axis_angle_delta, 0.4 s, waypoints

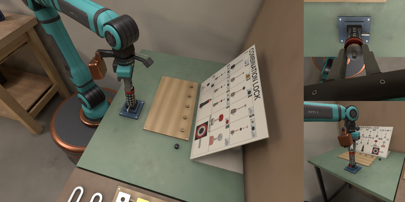R 345 -278 158, 0 0 -100, -11 -99 0, 29. Camera 406 -769 655, 4 63 -78, 100 -6 0

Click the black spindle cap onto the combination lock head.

position: 0.0 0.0 0.2; rotation: 0.01 0.11 -0.99 0.5; gripper: 3.9
